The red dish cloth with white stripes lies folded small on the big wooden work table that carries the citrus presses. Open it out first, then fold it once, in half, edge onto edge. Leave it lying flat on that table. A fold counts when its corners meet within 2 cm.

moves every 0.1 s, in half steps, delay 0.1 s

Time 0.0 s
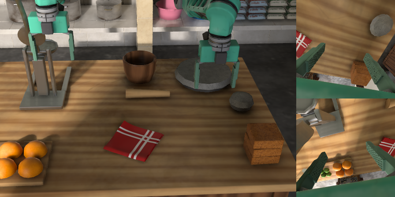C534 R427648528500600500600500505104e415620614 L552664513500600500600500505104e537622604

hold
B503504500
B512513500
B523525500
B532535500
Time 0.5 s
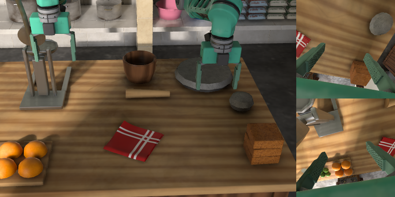C534 R429648525500600500600500505104e417620613 L555664511500600500600500505104e539622602

B536539500
B535538500
B529531500
B515520500
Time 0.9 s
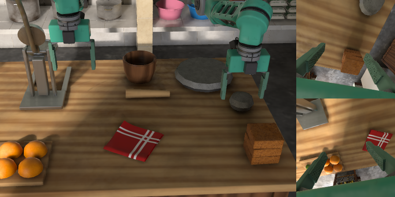C534 R447648511500600500600500505104e433620600 L573663496500600500600500505104e555622589

hold
hold
hold
hold
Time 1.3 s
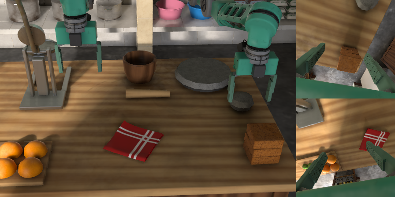C534 R449648510500600500600500505104e438620596 L575664495500600500600500505104e560622586

hold
hold
hold
hold
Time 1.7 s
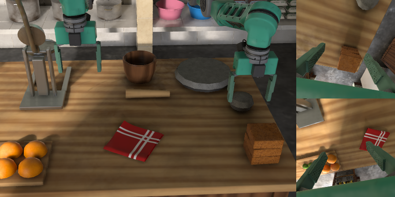C534 R450648509500600500600500505104e438620596 L575664495500600500600500505104e560622586

R510508499500492500496 L503500508500508500497
R524518498500484500485 L503498518500520500489
R544536496500470500500 L507498534500536500500
R560548495500460500471 L510496545500550500478
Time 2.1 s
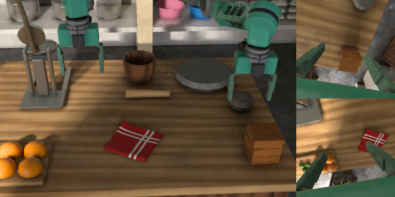C534 R452650509500600500599500512101e439621596 L576663497500600500600500497103e560622587

R576560492500450500500e523530492 L511496559500562500500
R586566491500442500471e526520494 L512494567500572500479e497502536
R590572490500438500500e528520494 L514494569502576500500e495504561
R592574490500438498475e529522492 L514496569502576500486e495510561
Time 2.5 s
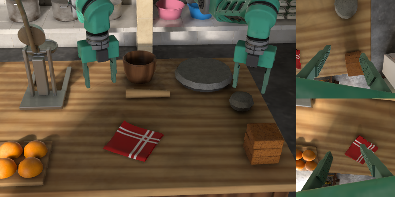C534 R467661507500600501590500544066e443626594 L578662508500600500590500456072e560623596

R592574490498438498500e531520489 L514496571500576500500e495514561
R590572492498440498481e531518487 L512494571500576500484
R586574491498442500500 L514494571502576500500
R578576491500448500490 L514494569502576500486
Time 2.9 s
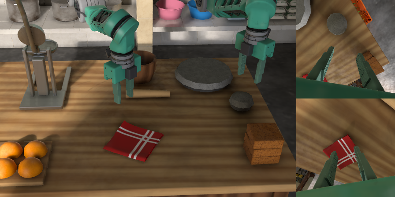C534 R484675506500600501565500576037e449630592 L581661522500600499557499418053e559626608

R562578493500462500500 L511496563502570500500
R546574494498478498500 L511496555502562500493
R530562497498488498500 L507498542502546500500
R520544498498494498500 L504500530502532500500
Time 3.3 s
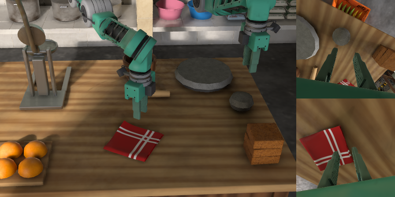C534 R495690505499600501545500589031e454633589 L583661533500600499516499401040e557630618

R510520497 L503498514500516500500
L501500506
R500500498
hold
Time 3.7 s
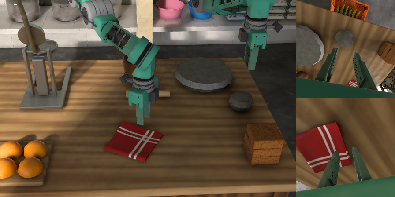C534 R497694504500600500544500590031e455634589 L584660536500600499505499400040e557631621

L500500500
R500506500
R498514500
R498524502
R498528502500502500500
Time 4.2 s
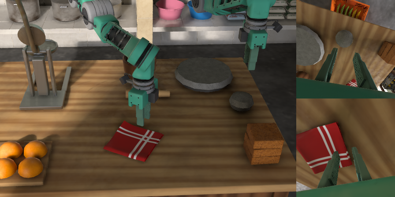C534 R497695504500600500544500590031e455635589 L584660536500600500505500400040e557631620

R500528500
R500526498
R500522500
R500518500
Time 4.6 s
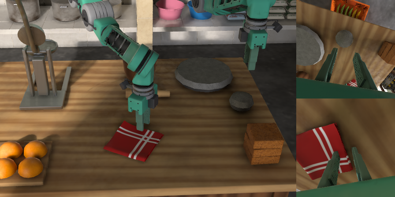C534 R497700504500600500545500589031e455637589 L584660536500600500506500400040e557631620

R500514502
R500508500
hold
hold
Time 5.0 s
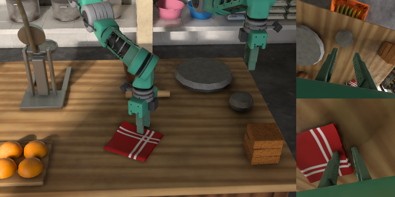C534 R497703504500600500545500589031e455637589 L584660536500600500506500400040e557631620

R498504500500500500493
R498502500500500500486
R498504498
R496504496502500500480
R496506494
R496506494500500500478
R496506494
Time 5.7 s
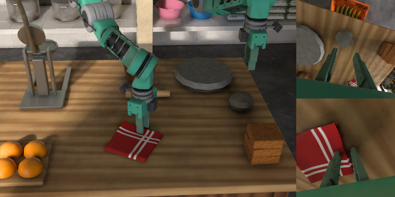C534 R496703503500600500545500589022e455637588 L584660536500600500506499400040e557631620

R496506494500500500500
R498504494
hold
hold
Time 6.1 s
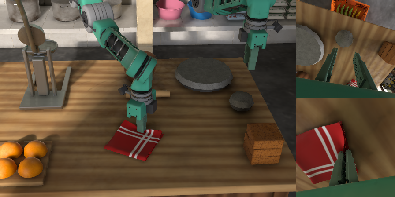C534 R496704502500600500545500589004e455637588 L584660536500600500506499400040e557631621

R500502500500500500495
hold
hold
hold
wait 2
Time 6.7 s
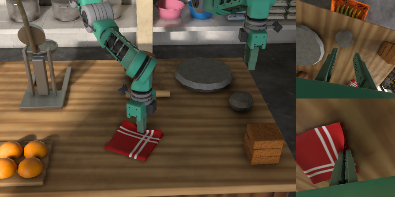C534 R496704502500600500545500589003e455637587 L584660536500600500506500400040e557631620

hold
hold
R498500500
R498494500
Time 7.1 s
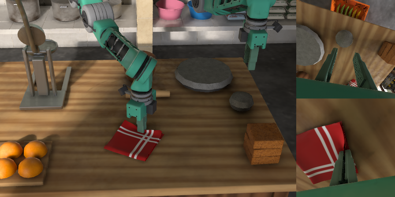C534 R496704502500600500545500589002e455637587 L584660536500600500506500400040e557631620

R498484498
R500470496
R499460494
R498462496
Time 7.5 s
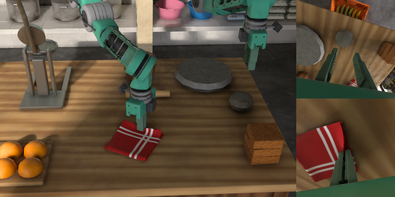C534 R495701502500600500545500589002e455636587 L584660536500600500506500400040e557631620

R498472498
R498486500
R500494498
hold
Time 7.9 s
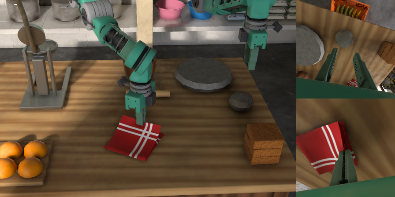C534 R495695501500600500545500589002e455635587 L584660536500600500506500400040e557631620

hold
hold
R498484502500498500500
R496466502498494500500e498486504
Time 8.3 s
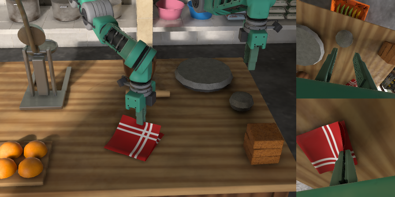C534 R495695501500600500545500589002e455634587 L584660536500600500506500400040e557631620

R494436501498490500500
R490416501498488500500
R488392501496486500500
R486382503496484500500
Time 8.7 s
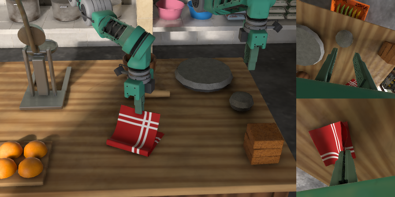C534 R494682501500600498539502592002e454631588 L584660536500600500505500400040e557631621

R488378503496482500500
R488378503496482500500
R486378503496480500500
R480380506496476500500
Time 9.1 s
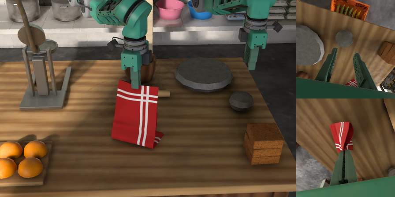C534 R491659502501600495528505596002e453623588 L584660536500600500506500400040e557631621

R472404506496460502500
R465432509496440504500
R459460511497428506500e481484518
R455472512495424508500e481502518
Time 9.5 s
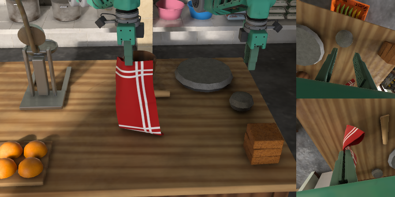C534 R486642503502600492498508600002e452614590 L584660536500600500505500400040e557631621

R455480512495422508500e481516516
R453482510495422508500e481516514
R455484510495422506500e481516514
R453486512495422508500e481514516
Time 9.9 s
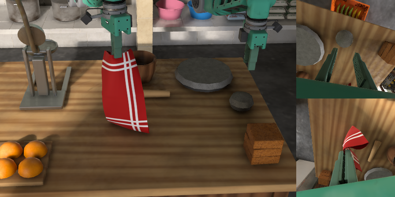C534 R477638506502599489450510586002e448616593 L584661536500600500506500400040e557632620

R455486512495422508500e481512516
R453486512495422510500e483510515
R455484512495424510500e483510513
R457486512493424513500e485512513 Le500492502
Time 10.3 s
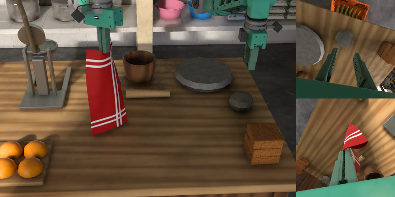C534 R468635508503599486414509549002e444618596 L584660536500600500506500400040e557632620

R465492511493422511500e487512513
R475502514495426510500e489514515
R500528522503446508500e497518516
R529550530509472507500e505520516
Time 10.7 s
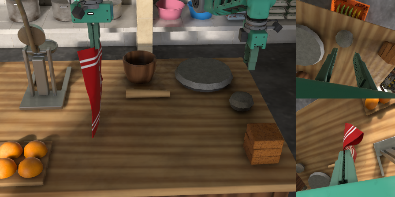C534 R462634510503599483400504503002e441621599 L583661536500600500506500400040e557631620

R553570532512490505500e513528513 Le500498500
R564574527512496503500
R570576518
R575578512506500499500e520532500
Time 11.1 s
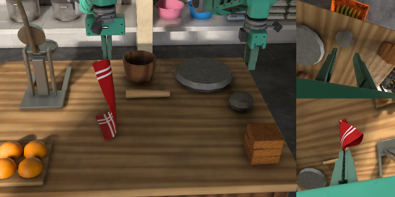C534 R472647516501600491400501495002e444626601 L584660536500600500506500400040e557631620

R579580509506500499500e522520504
R581578507
R583578503504500500500
R583578503
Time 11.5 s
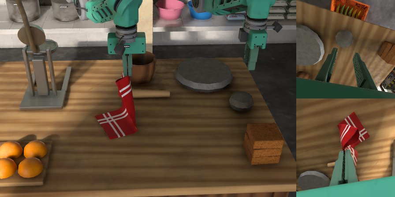C534 R487662518501600495400501495002e448631601 L583660536500600500505500400040e557631620

R583578503502500500500
R581580505502500500500
R581578505504500500500
R581578503504500500500
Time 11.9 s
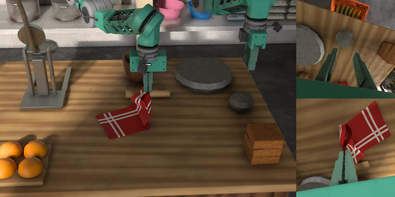C534 R502678518500600497400500495002e454637599 L584660536500600500505500400040e557631620

R579574503
R575570504502500500500
R564560503
R554548501
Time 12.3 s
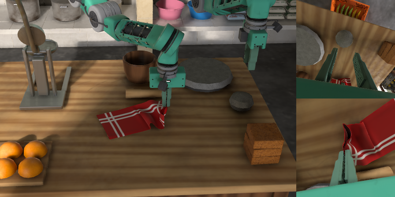C534 R517692519499600500400499495002e461639595 L584660536500600500506499400040e557631620

R550538502500500498500
R548534502
R544530502
R536524501
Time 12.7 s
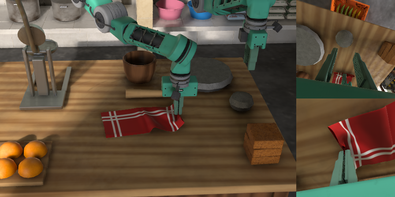C534 R527699520500600500400500495002e466639593 L583660536500600500506500400040e557631621

R520514500
R508506499
hold
hold
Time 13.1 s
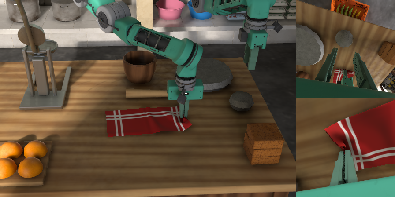C534 R531702520500600500400500495002e469638591 L584660536500600500506500400040e557631620

R504494500500500500517
R510490501500500500537
R514486501
R514486501
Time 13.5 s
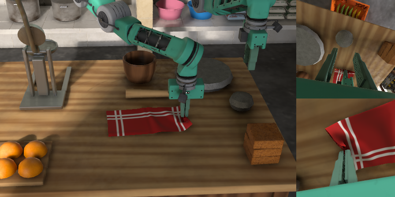C534 R532701520500600500400500495002e469638591 L583660536500600500506500400040e557631620

R510478499
R504470502 L498500500
R496454502 L488504501e498508500
R484448505500504500500 L472512500e494518502
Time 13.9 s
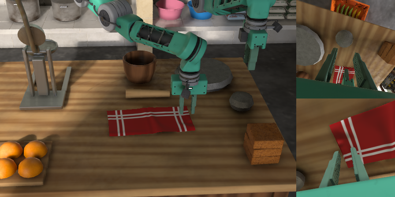C534 R533696520500600500400500495031e471636591 L583660536500600500506500400040e557631621

R463462509500524500500e492498505 L448522500e489528507
R443486515500550502500e464524523 L428530500e493516507
R419502521500568502500e475520518 L408536502e481530516
R406506524500576500500e469514519 L398542503e481534518
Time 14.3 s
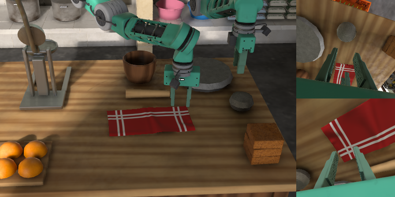C534 R526690522500600500401500516039e467637593 L573665536500600500506500400040e555635622

R398506525500578498500 L394542503e483532517
R394508525498580498500 L394544501e485518515
R392510529500580500500e459528536 L392546503e485516511
R396506527502580502500 L392544501
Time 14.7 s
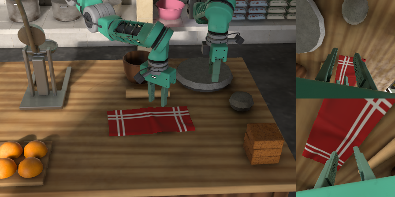C534 R506692527500600499422501563039e455643603 L553673537501600500506500400040e552641625

R398506523500578500500 L398548499
R398508525500578500500 L404556500
R404508524500572502500 L418566503
R417506521502564502500 L436566501
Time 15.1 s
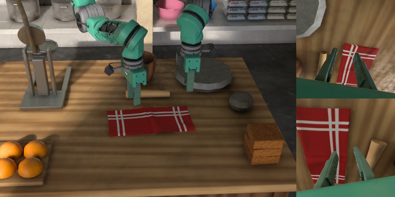C534 R486692532501600500464501593039e444648613 L533683537501600500506500400040e549646626

R437504515502548502500 L458554500
R457504512502534500500 L472538500
R478502504 L486518499
R492502501500506500500
